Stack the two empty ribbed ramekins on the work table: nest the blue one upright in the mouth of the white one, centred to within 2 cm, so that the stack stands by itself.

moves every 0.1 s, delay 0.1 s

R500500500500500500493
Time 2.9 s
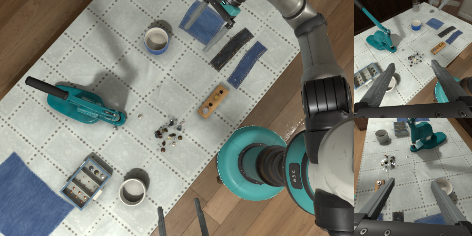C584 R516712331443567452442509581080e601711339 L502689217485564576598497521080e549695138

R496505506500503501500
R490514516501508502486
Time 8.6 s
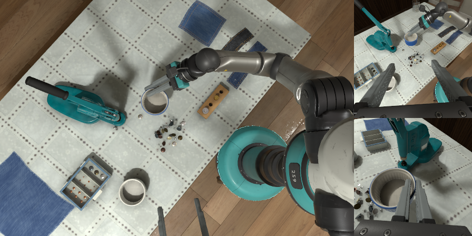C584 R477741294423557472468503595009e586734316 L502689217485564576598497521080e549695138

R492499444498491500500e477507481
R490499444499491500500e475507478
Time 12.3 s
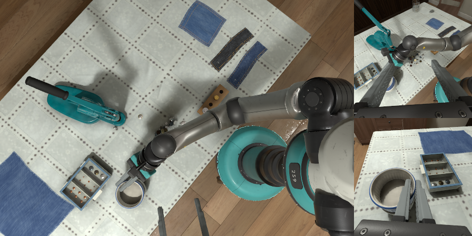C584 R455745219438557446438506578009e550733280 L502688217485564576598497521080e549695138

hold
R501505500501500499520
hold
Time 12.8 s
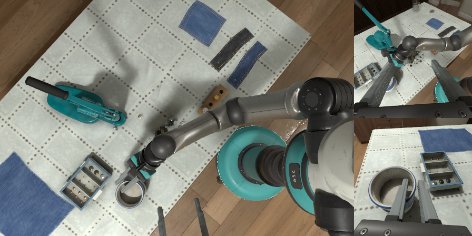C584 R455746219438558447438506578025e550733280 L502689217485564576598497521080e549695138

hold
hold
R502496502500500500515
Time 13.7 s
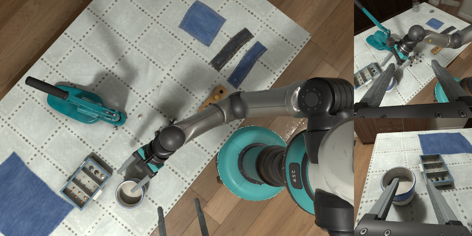C584 R463735226438558446438506578065e552734286 L502688217485564576598497521080e549695138

R517475514e499499509
R512483510e498498507
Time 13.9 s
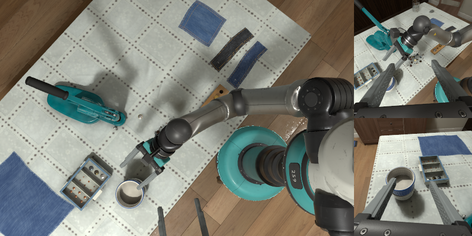C584 R467729230438557446438506578077e552734288 L502689217485564576598497521080e549695138

R505491505e498498503
Re499499500
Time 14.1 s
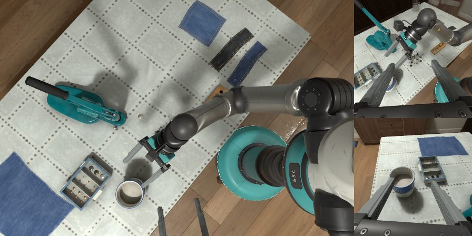C584 R470725232438557447438506578080e552734289 L502689217485564576598497521080e548695138

hold
hold
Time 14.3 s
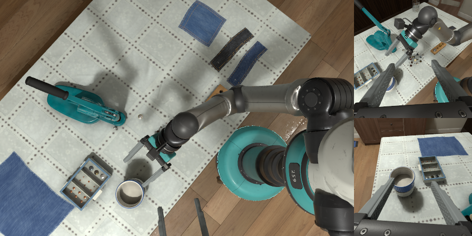C584 R470724233438558446438506578080e552734290 L502688217485564576598497521080e548695138

hold
hold
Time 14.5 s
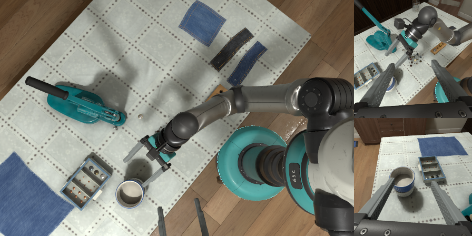C584 R470724233438558446438506578080e552734290 L502688217485564576598497521080e548695138

hold
hold
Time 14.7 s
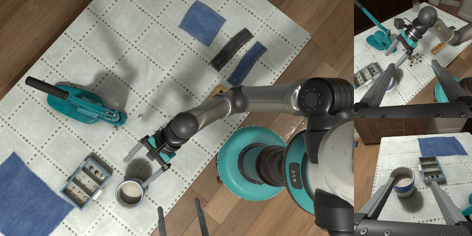C584 R470724233438558446438506578080e552734290 L502689217485564576598497521080e549695138

hold
hold
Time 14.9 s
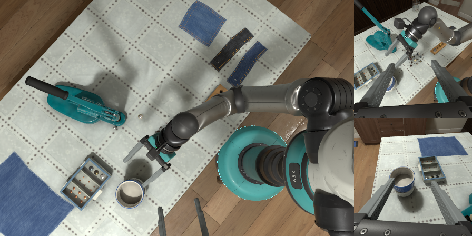C584 R470724232438558446438506578080e552734290 L502689217485564576598497521080e549695138

done
